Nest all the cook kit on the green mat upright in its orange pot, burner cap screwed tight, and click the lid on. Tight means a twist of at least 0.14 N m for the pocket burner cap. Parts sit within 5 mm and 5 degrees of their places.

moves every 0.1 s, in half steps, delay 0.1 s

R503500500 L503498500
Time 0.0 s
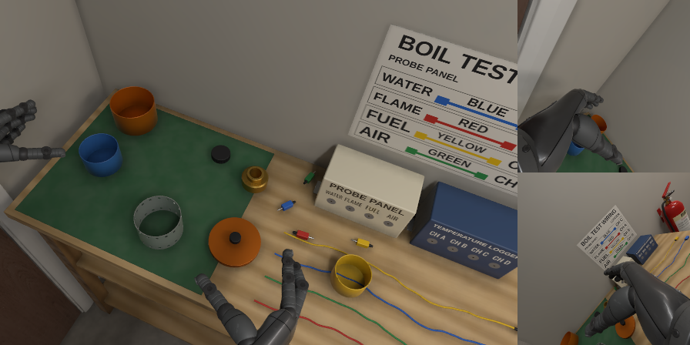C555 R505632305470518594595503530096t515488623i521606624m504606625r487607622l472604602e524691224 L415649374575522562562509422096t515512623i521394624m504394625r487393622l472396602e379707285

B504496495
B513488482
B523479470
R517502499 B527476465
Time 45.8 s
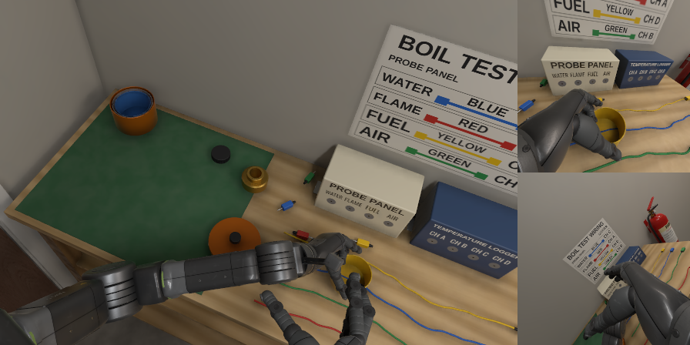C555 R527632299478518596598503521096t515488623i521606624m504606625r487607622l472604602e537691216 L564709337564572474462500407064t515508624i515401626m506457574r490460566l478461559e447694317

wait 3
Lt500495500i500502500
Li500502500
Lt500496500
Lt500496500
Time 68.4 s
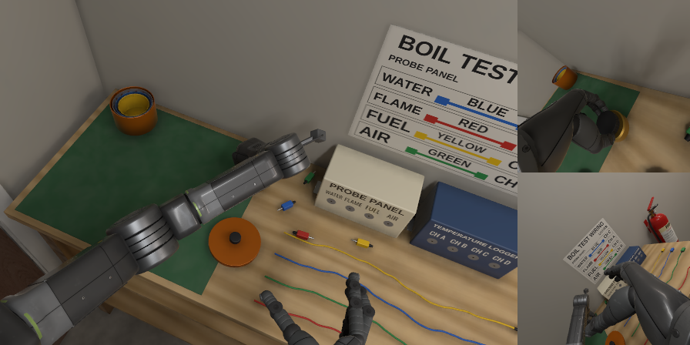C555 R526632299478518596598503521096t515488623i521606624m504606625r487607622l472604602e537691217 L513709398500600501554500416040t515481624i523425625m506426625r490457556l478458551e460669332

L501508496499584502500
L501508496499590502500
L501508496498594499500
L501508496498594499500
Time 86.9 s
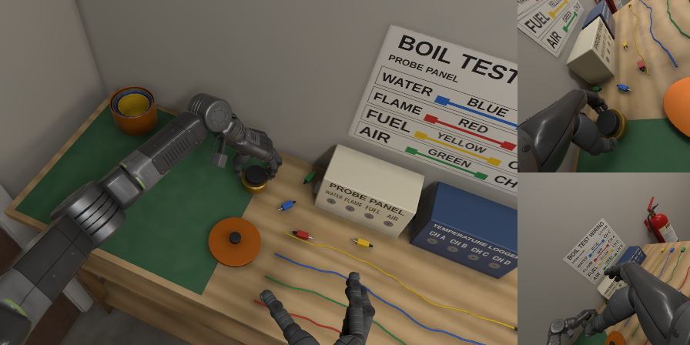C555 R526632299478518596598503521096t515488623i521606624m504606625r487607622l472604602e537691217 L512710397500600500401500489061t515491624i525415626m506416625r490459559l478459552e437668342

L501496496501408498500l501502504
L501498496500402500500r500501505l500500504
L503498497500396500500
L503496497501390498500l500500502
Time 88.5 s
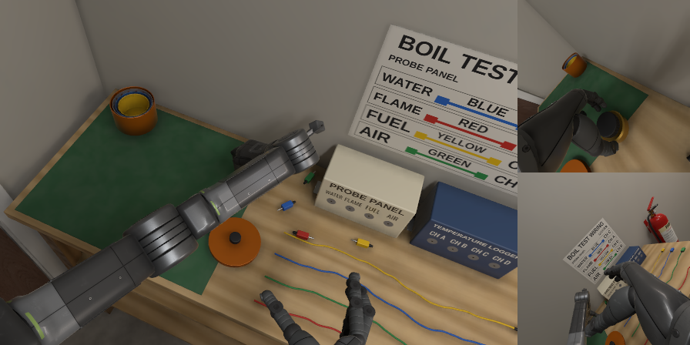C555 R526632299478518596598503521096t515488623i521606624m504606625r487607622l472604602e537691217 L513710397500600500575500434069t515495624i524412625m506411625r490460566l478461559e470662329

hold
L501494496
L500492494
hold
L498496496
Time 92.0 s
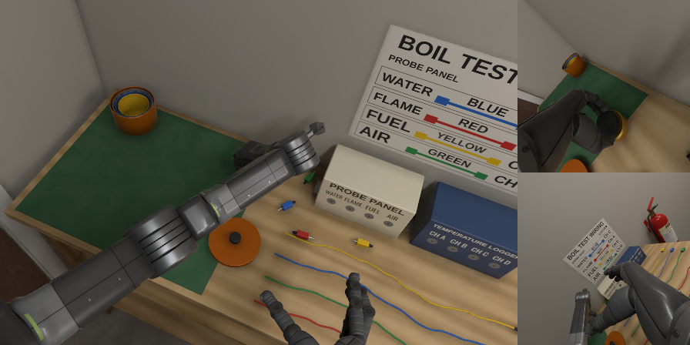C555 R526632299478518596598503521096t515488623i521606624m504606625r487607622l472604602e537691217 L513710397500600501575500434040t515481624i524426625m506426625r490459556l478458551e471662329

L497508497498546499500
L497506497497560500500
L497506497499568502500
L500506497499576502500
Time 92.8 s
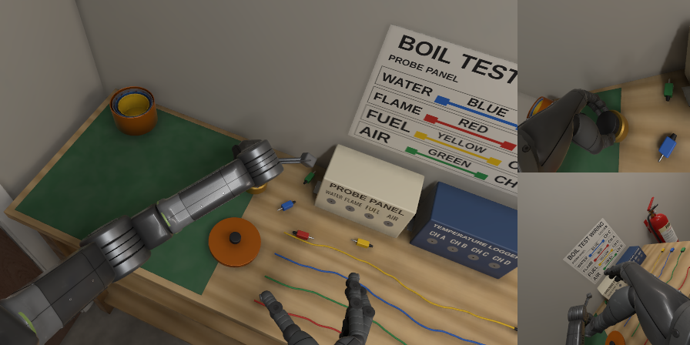C555 R526632299478518596598503522096t515488623i521606624m504606625r487607622l472604602e537691217 L513710397501600501497501400040t515481624i524426625m506426625r490457556l478458551e443680333

L498508496499574502500
L498508496499562502500
L498508496499544502500
hold
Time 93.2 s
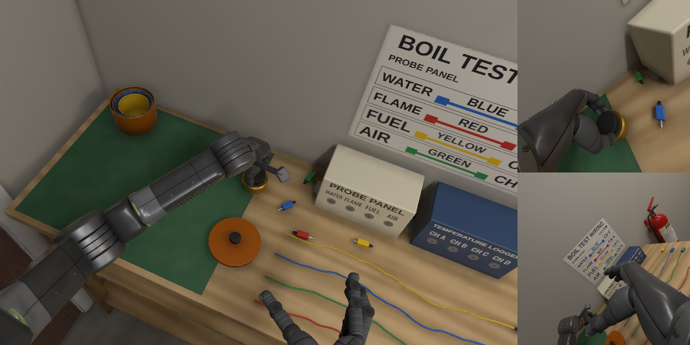C555 R526632299478518596598503521096t515488623i521606624m504606625r487607622l472604602e537691217 L513710397500600501451501413040t515481624i524426625m506426625r490457556l478458551e435679335

hold
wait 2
L500510497
L500514497
L498518496
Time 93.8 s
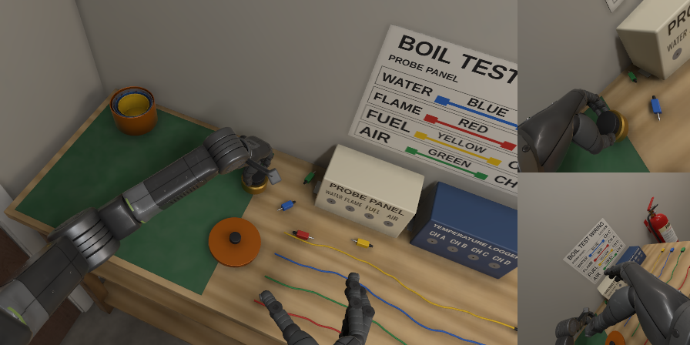C555 R526632299478518596598503521096t515488623i521606624m504606625r487607622l472604602e537691217 L513710397501600501447501415040t515481624i524426625m506427625r490457556l478458551e434679335

L498520496
L498522496499510502500
L498524496497526503500
L498526496497544503500
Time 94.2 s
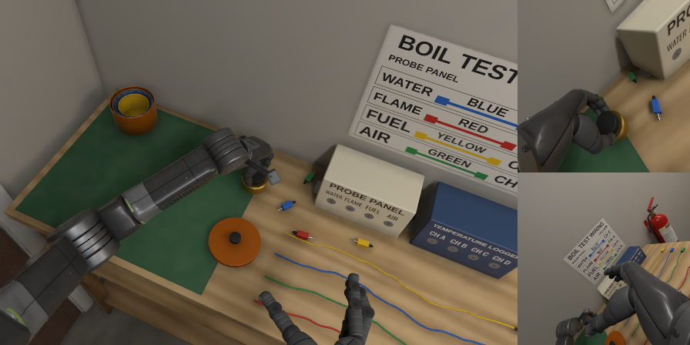C555 R526632299478518596598503521096t515488623i521606624m504606625r487607622l472604602e537691217 L513710397501600501445502416040t515481624i524426625m506427625r490457556l478458551e434680335

L498526496497554503500
L497526497497558503500
L497526497497560503500
L498526496499562504500
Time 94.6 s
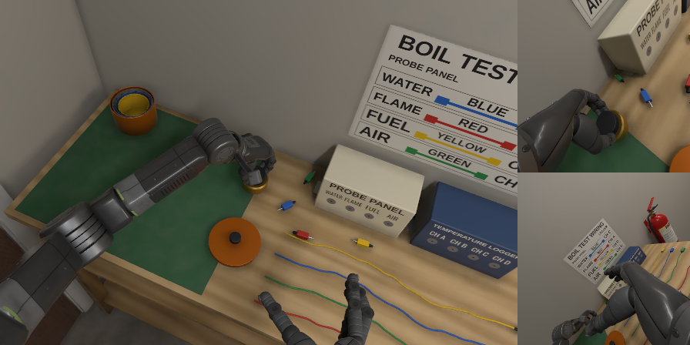C555 R526632298478518596598503521096t515488623i521606624m504606625r487607622l472604602e537691217 L513710397502600501421502439040t516481624i524426625m506427625r490457556l478458551e431677337

L498526496499562504500
L497526495499560504500
L497528495497554503500
L498528493499540504500
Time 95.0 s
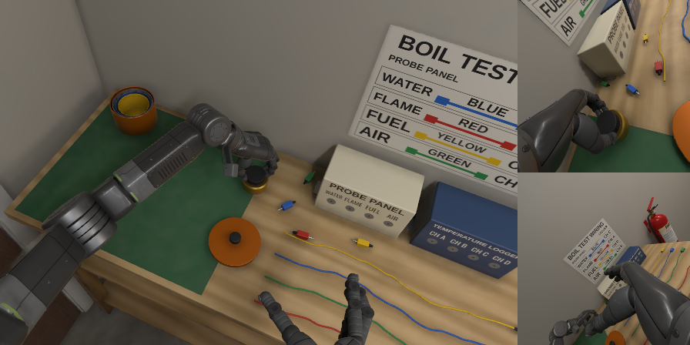C555 R526632299478518596598503521096t515488623i521606624m504606625r487607622l472604602e537691217 L513710397502600501403502475040t519481624i523426625m506427624r490457556l478458551e434672340

L498526493499522504500
hold
hold
hold
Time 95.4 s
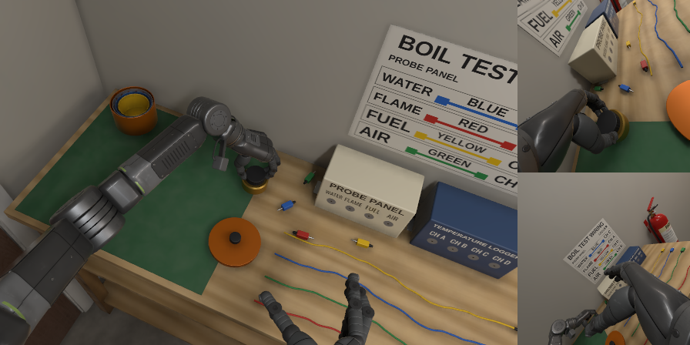C555 R526632299478518596598503521096t515488623i521606624m504606625r487607622l472604602e537691217 L513710397502600501400502491039t521481624i523426625m505428624r490457556l478458551e437670341

hold
L501482498t497467490i499518496m500514495
L501462498t497472493i499515497m500512497
L503430500t498476494i499514497m501511497
L497412497500500500500t500478495i499512498m501510497
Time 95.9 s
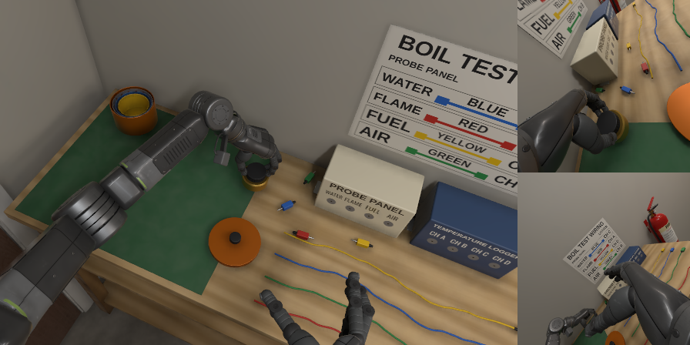C555 R527632300478518596598503521096t515488623i521606624m504606625r487607622l472604602e537691217 L513705398500600500400500492041t518482624i524426625m505427625r490457556l478458551e438667342

L483396507501492498500t501480496i499511498m501509497
L464410517500482500500t501481497i498510499
L445436530502472501500t502482497m500508498
L433464538500466503500t502482497i498509499
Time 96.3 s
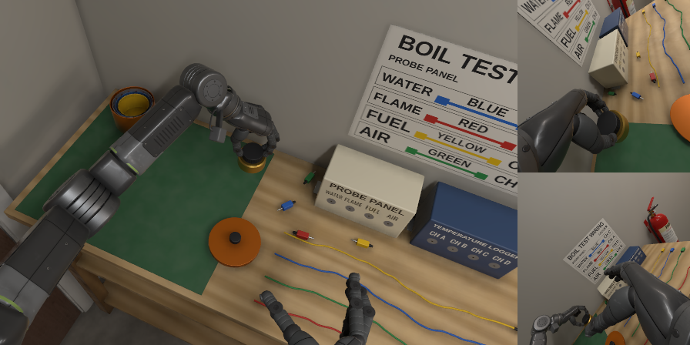C555 R526632299478518596598503521096t515488623i521606624m504606625r487607622l472604602e537691217 L507688401500600501402500482042t518483624i524426626m506427625r490457556l478458551e433662345

L427484542500462500500t502483497m500507498
L425492541500460500500i499509498
L425494541502460501500
L426494540502462501500t501484497
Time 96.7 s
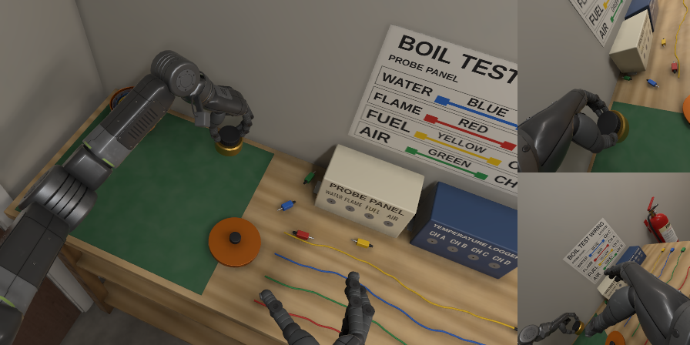C555 R526632299478518596598503521096t515488623i521606624m504606625r487607622l472604602e537691217 L494686409500600501409500459042t519483624i524426626m506427625r490457556l478458551e425662346

L425496541502462501500
L428496541500462500500t502484497
L425496541499460502500
L426496540502462501500
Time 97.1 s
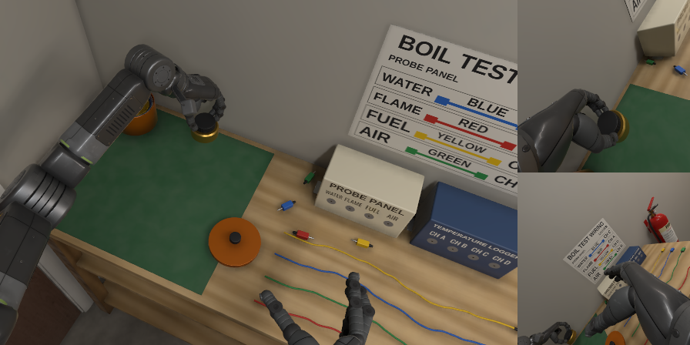C555 R526632299478518596598503521096t515488623i521606624m504606625r487607622l472604602e537691216 L480686418499600500423500436041t521483624i524425626m506427625r490457556l478458551e416662345

L426496540502462501500
L425494541502462501500
L425494541502462501500
L427496542502462501500
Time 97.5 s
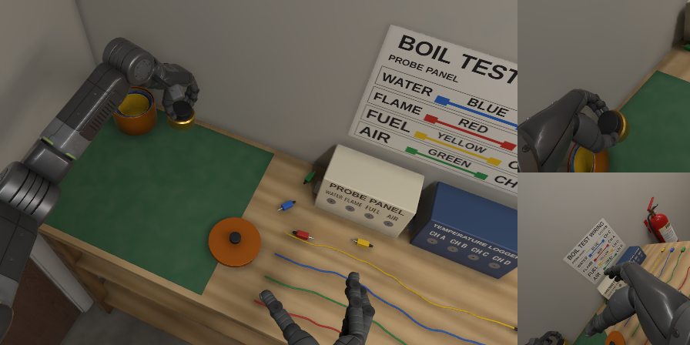C555 R526632299478518596598503521096t515488623i521606624m504606625r487607622l472604602e537691216 L465686426498600500442499418041t521483624i524425626m506427625r490457556l478458551e410660345

L428496541500462500500
L427494542500460500500
L425496541502460501500
L426498540500462503500
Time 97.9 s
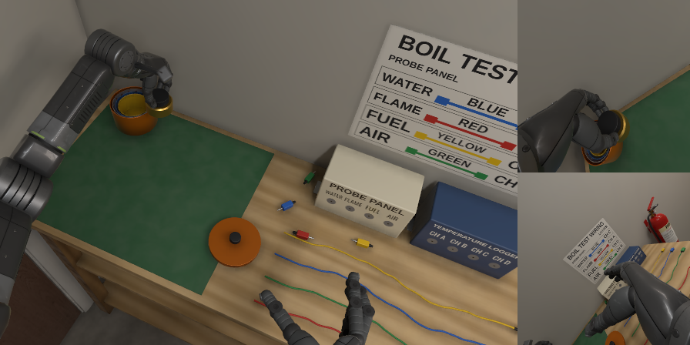C555 R526632299478518596598503521096t515488623i521606624m504606625r487607622l472604602e537691216 L448686437498600500469499405041t521483624i524425626m506427625r490457556l478458551e408657346

L432500536502464501500
L439504534502468501500
L451512526502474501500
L467516517502482501500
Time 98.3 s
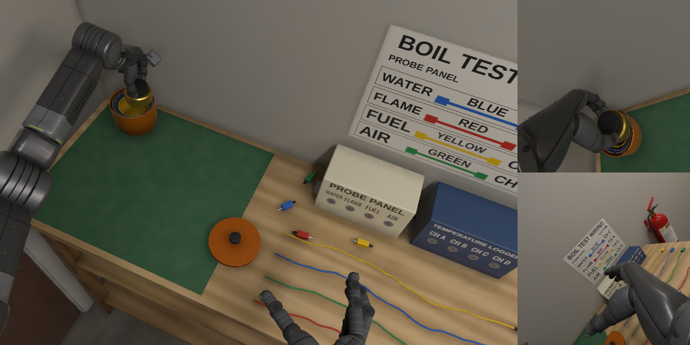C555 R526632299478518596598503521096t515488623i521606624m504606625r487607622l472604602e537691216 L437687443498600499489499401041t521483624i524425626m506427625r490457556l478458551e409655347

L483512507502490501500
hold
L500496497500500500500
hold
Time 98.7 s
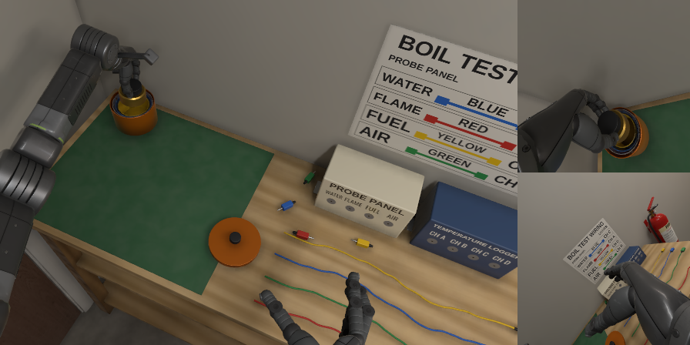C555 R526632299478518596598503521096t515488623i521606624m504606625r487607622l472604602e537691216 L434689445497600499496499400041t521483624i524425626m506427625r490457556l478458551e410654347

hold
L495500493504498495500
L491504492507498492500
L488512492507498492500
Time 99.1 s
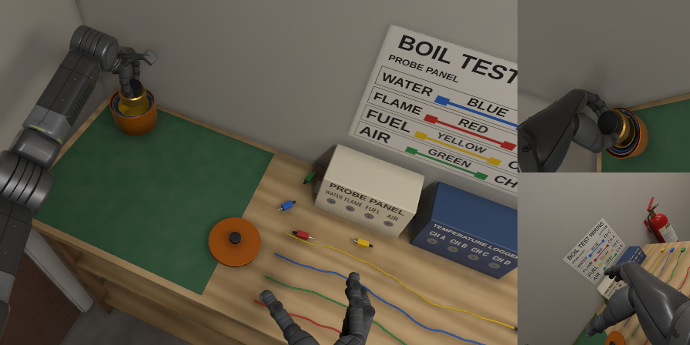C555 R527632299478518596598503521096t515488623i521606624m504606625r487607622l472604602e537691216 L433690445499600500496500400041t521483624i524425626m506427625r490457556l478458551e409655347

L492522493
L497536495e488510492
L501544496501500498500
L500546497
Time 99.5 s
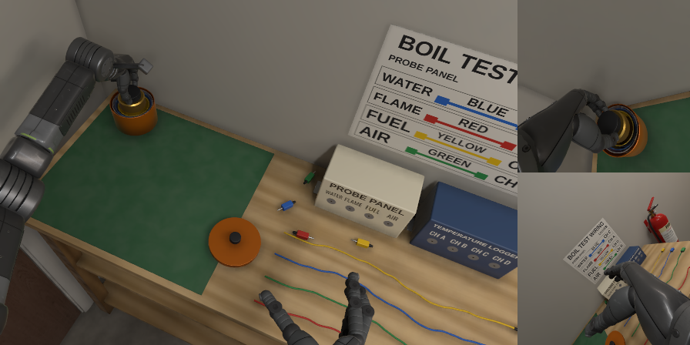C555 R526632299478518596598503521096t515488623i521606624m504606625r487607622l472604602e537691216 L432697444502600503497503400041t521483624i524425626m506427625r490457556l478458551e404658345

L500538497t501484497m500506498
L498520496
L500506494
hold
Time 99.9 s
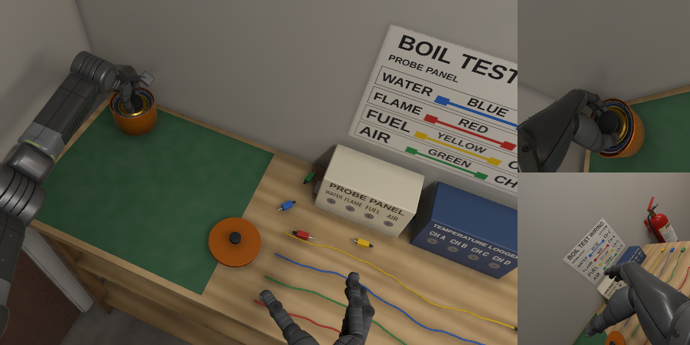C555 R526632299478518596598503521096t515488623i521606624m504606625r487607622l472604602e537691216 L432703444502600503497503400041t522483624i524425626m506428625r490457556l478458551e404660344

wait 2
Lt500492499i499504499m500503499
Lt499500500i500501500m500501500
Lt500501500i500499500m500499500
Lt500501500i500498500m500498500
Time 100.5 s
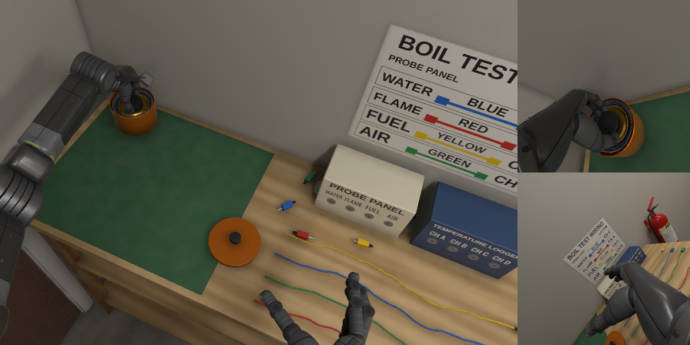C555 R526632299478518596598503521096t515488623i521606624m504606625r487607622l472604602e537691216 L432703444502600503497503400043t522484624i524425625m505427625r490457556l478458551e404660344

Lt500501500i500498500m500497500
Lt500502500i500498500
Li500498500m500497500r500501501l500500501
Lt496500500r500502504l501502503
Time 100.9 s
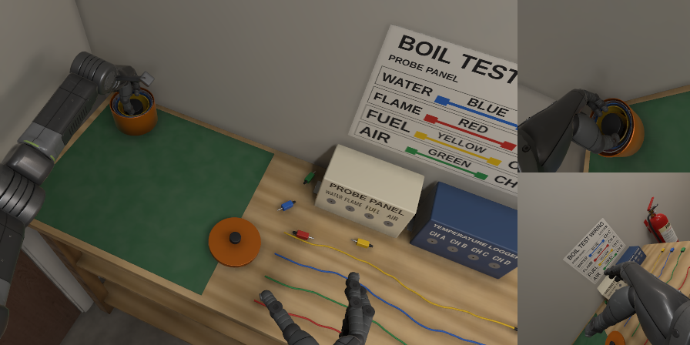C555 R526632299478518596598503521096t515488623i521606624m504606625r487607622l472604602e537691216 L432703444502600503497503400047t522486624i524423626m506424625r490457556l478458551e404660344

L500496497t495499500m501498500l501503504
L501494498t495499500r500501506l500501504
L501484498t497499500r500501505l500500503
L501472496m500499500r500501504l500500503
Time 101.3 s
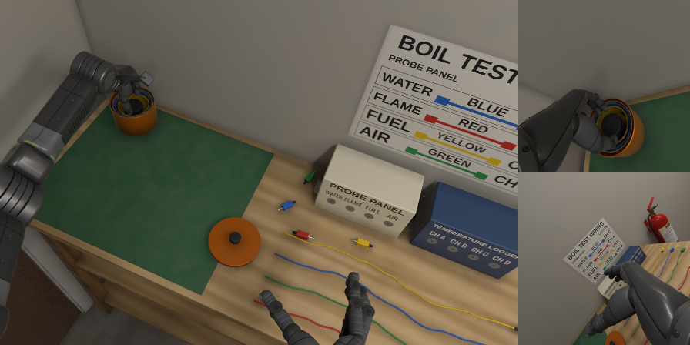C555 R526632299478518596598503521096t515488623i521606624m504606625r487607622l472604602e537691216 L432702444502600503497503400049t517486624i524421626m506422625r490459560l479460555e404660344

L498458496t499500500r500500502
L500450497t499500500r500500502l500500502
L500458497
L501476496
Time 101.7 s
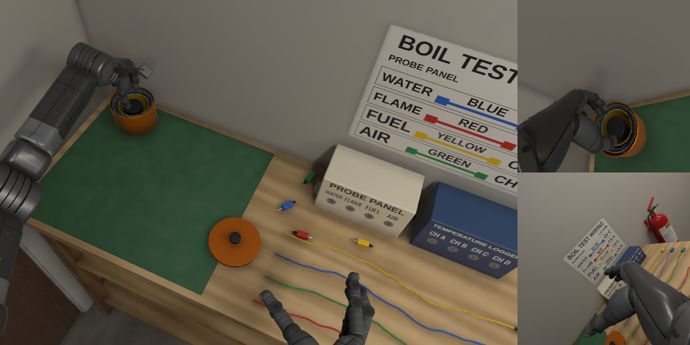C555 R526632299478518596598503521096t515488623i521606624m504606625r487607622l472604602e537691216 L432696444502600503497503400049t516485624i524421626m506421625r490460565l478460558e404658345

Ll501501501
hold
hold
Lt500501500i500499500m500501500
Lt499506501i498492501m499510497
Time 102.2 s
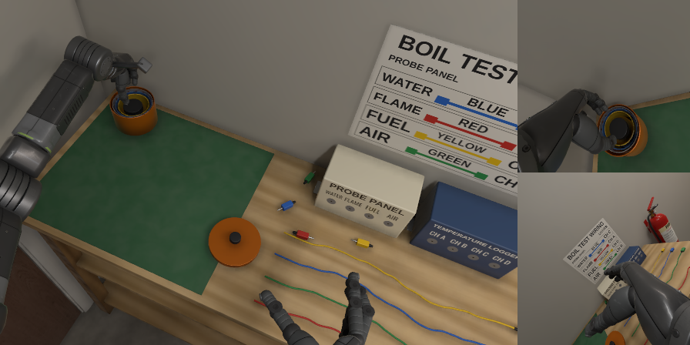C555 R526632299478518596598503521096t515488623i521606624m504606625r487607622l472604602e537691216 L432693444502600503497503400049t515485624i524421626m506421625r490460566l479461560e404657345

Lt499516501i495482501m499528479
Lt500522499i495479499m500533460
Lt501520498i494483497m500521461
Li498491498m500507476
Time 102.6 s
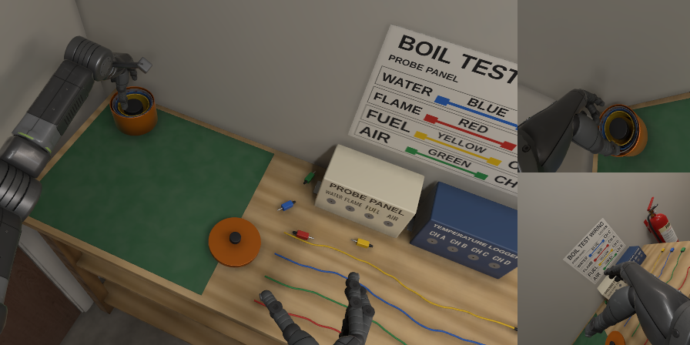C555 R526632299478518596598503521096t515488623i521606624m504606625r487607622l472604602e537691216 L432693444502600503497503400062t515504625i519401626m505454594r490460566l479461560e404657345

Li497496499m501502490
Lm501501494
Lm501500495
L505488491t499490501i499504501
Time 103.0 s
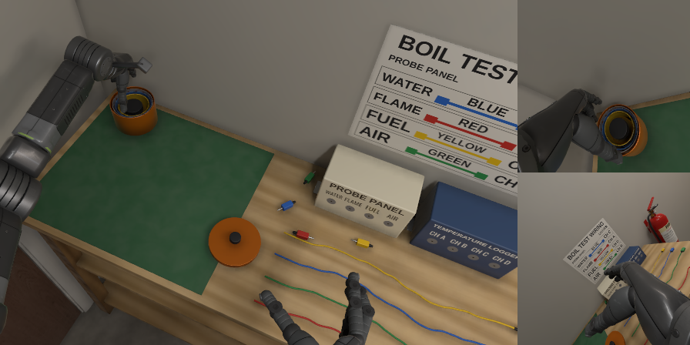C555 R526632299478518596598503521096t515488623i521606624m504606625r487607622l472604602e537691216 L432693444502600503497503400071t515512623i515396624m506457576r490460566l479461560e404657345

L511474481500500497500t500484501i500509501
L524466460499500489500t500485501i500512501
L541470437499502483500t500488500
L552480418498504477500t500487500
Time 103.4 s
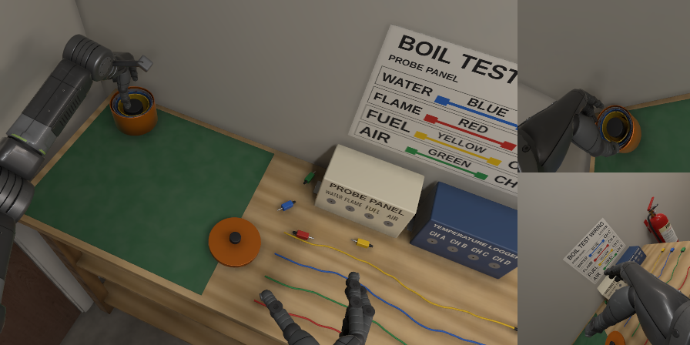C555 R526632299478518596598503521096t515488623i521606624m504606625r487607622l472604602e537691216 L437689437509600503497503400047t515495624i515410627m507456574r490460566l479461560e397658343

L559492411497504476500t500493500i500506499
L562498406495504475500t500495500i500509499
L564502404497504473500t500497500i500510500
L562502406497504473500t500497500i500501500
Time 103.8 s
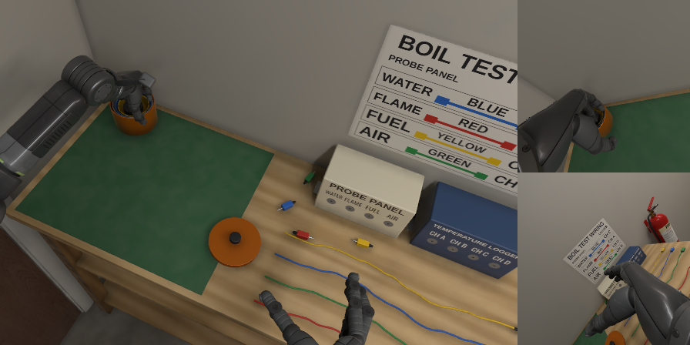C555 R526632299478518596598503521096t515488623i521606624m504606625r487607622l472604602e537691216 L448688422523597501495503400035t515487624i515417625m507456574r490460566l479461560e389662338

L564504404497504473500t500491499i500504500m500500498r500500499l500500499
L565504406495504475500t500502500i500501500m499500500r500500501l500499500
L564504407495504475500t500498500i500507500m500500499r500500499l500500499
L564504407495504475500t500503501i500501500m500500501r500500501l500500501
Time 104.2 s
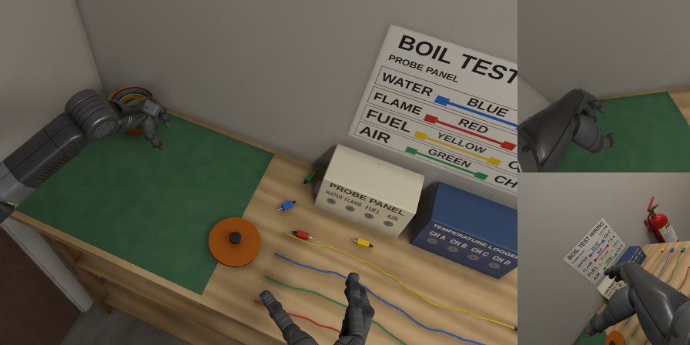C555 R526632299478518596598503521096t515488623i521606624m504606625r487607622l472604602e537691216 L461688403539592499493502400030t515483624i515421626m506456573r490460566l479461559e384670331

L564504407497502473500t500501500
L565504406497502473500
L564504407495504475500e509550462
L563506409497504476500e511546462
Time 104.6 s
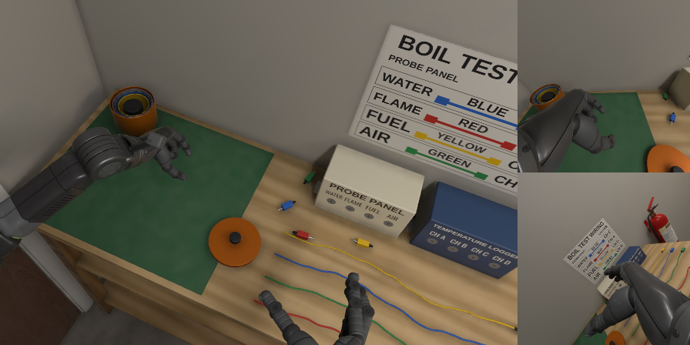C555 R526632299478518596598503521096t515488623i521606624m504606625r487607622l472604602e537691216 L474689385555583497492501400030t515484624i515422626m506456574r490460566l479461560e385681323

L564508407495504475500
L565518409495504475500
L564530413497504476500
L557548428497502482500
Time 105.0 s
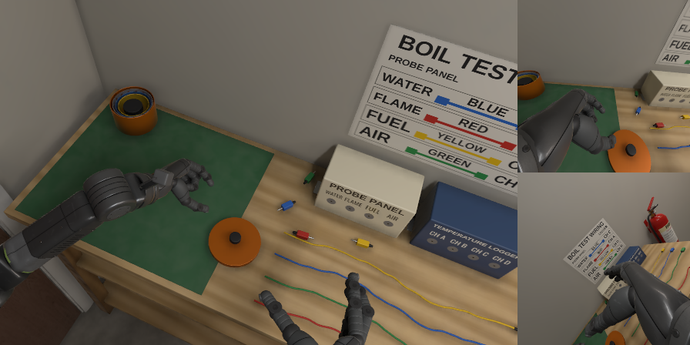C555 R526632299478518596598503521096t515488623i521606624m504606625r487607622l472604602e537691216 L487692367568573493489500401031t515485624i515422626m506456574r490460566l479461560e388691315

L547566445497502485500
L532568466
L518562482
L509540492
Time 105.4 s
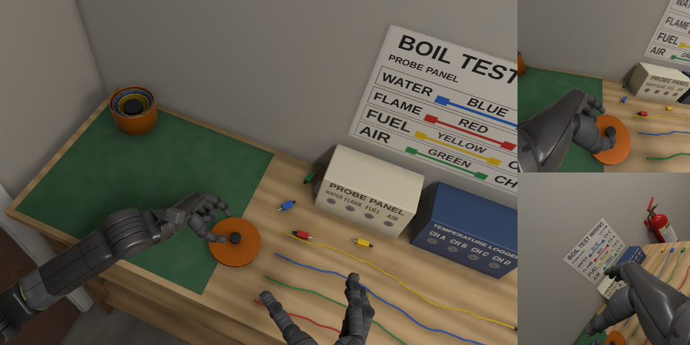C555 R526632299478518596598503521096t515488623i521606624m504606625r487607622l472604602e537691217 L496704357574566491488500401031t515485624i515422626m506456574r490460566l479461560e392701302

L504518498
hold
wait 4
L503500500
hold
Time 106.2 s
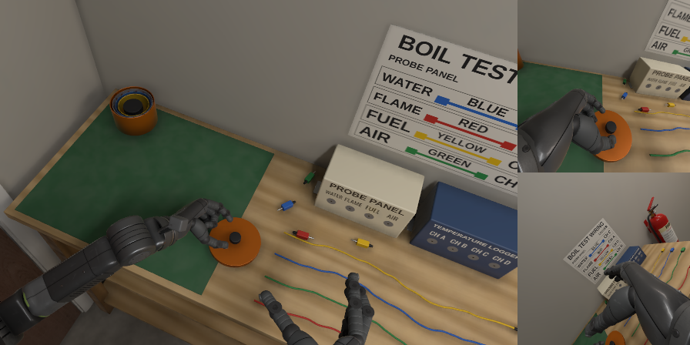C555 R526632299478518596598503521096t515488623i521606624m504606625r487607622l472604602e537691217 L496708357574566491488500401031t515485624i515422626m506456574r490460566l479461560e393703299

L503500500
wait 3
L507506498500500497500
L511514496
L514522496
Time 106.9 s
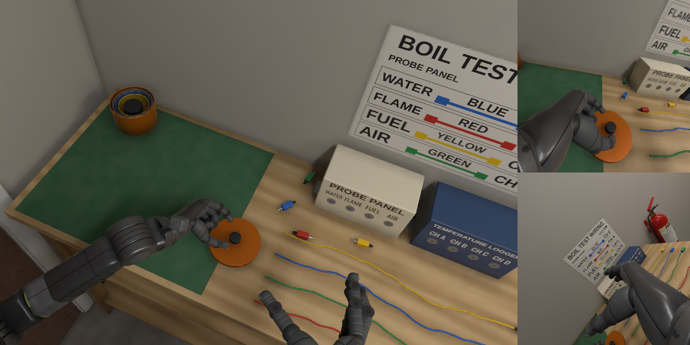C555 R526632299478518596598503521096t515488623i521606624m504606625r487607622l472604602e537691217 L497708357575566491488500401031t515485624i515422626m506456574r490460566l479461560e394703299

L514520496
L514520496
L514516496
L508510497
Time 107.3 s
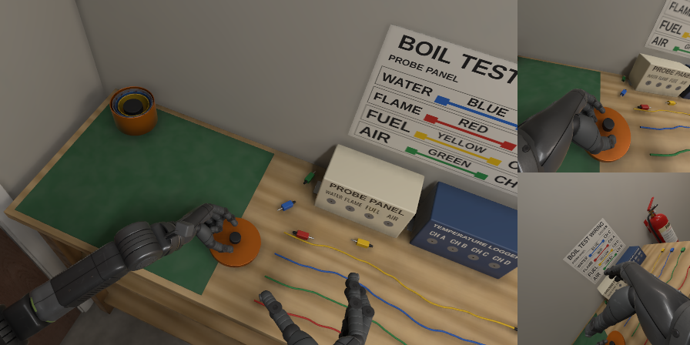C555 R526632299478518596598503521096t515488623i521606624m504606625r487607622l472604602e537691217 L500713357575566491488500401031t515485624i515422626m506456574r490460566l479461560e396705297

hold
hold
hold
Lt500497500i500503500
Lt500495500i500505500
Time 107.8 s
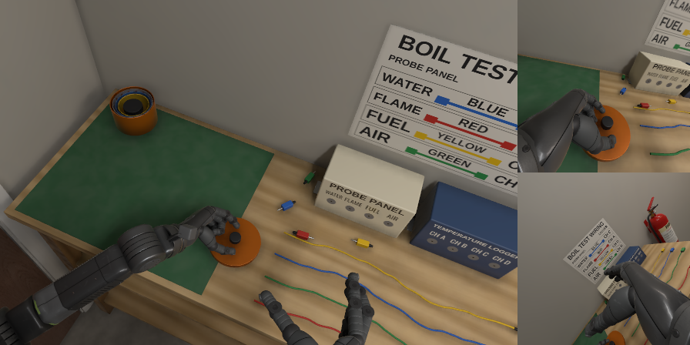C555 R526632299478518596598503521096t515488623i521606624m504606625r487607622l472604602e537691217 L500714356575566491488500401031t515485624i515422626m506456574r490460566l479461560e396705297

Li500505500
Lt500496500i500505500
Lt500496500i500505500
Lt500496500i500505500
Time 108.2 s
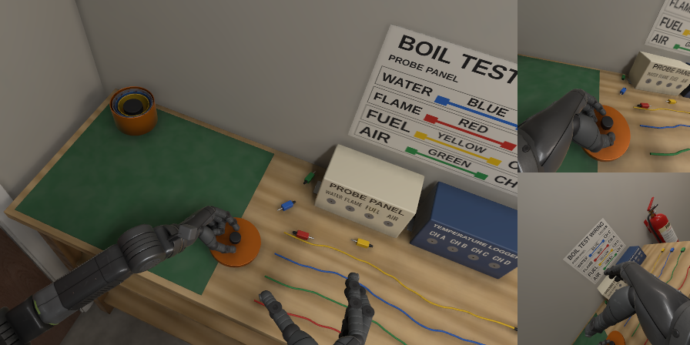C555 R526632299478518596598503521096t515488623i521606624m504606625r487607622l472604602e537691217 L500714356575566491488500401022t515479624i515428626m506456574r490460566l479461560e396705297

Lt500496500i500506500
Lt500496500i500506500
Lt500496500i500506500
Lt500496500i500506500
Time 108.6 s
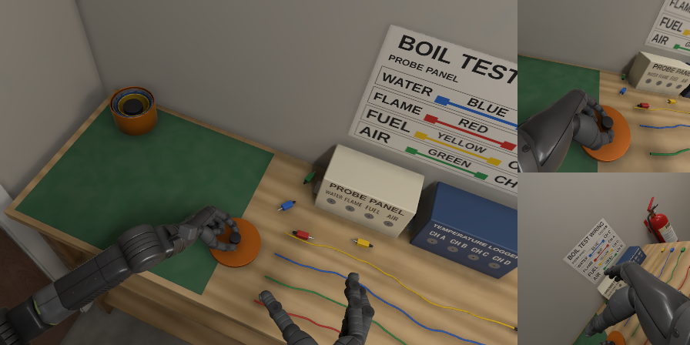C555 R526632299478518596598503521096t515488623i521606624m504606625r487607622l472604602e537691217 L500714356575566491488500401014t515475624i515434626m506456574r490460566l479461560e396705297

Lt500496500
Lt500493498i501509497r500500499l500500499
Lt502478493i504523491m500500497r500500497l500500498
Lt504465485i507535482l501500497
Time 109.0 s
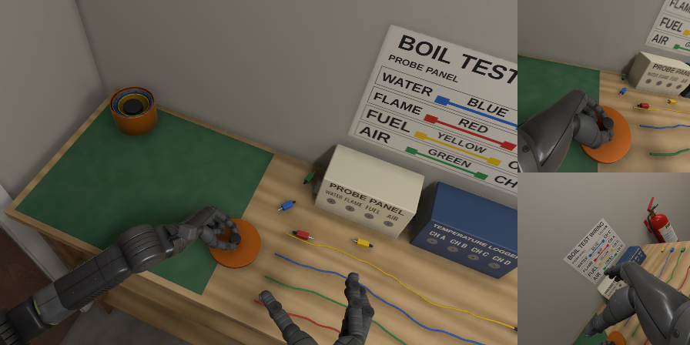C555 R526632299478518596598503521096t515488623i521606624m504606625r487607622l472604602e537691217 L500714356575566491488500401011t515473624i515438626m506456574r490460566l479461559e396705297

Lt504461482i507537480m500500497r500500497
Lt504461482i507537479m500500497r500500497l501499497
Lm500500497r500500497
Lm500500497r500500497l500500498
Lt505462482m500500497r500500497l500500498
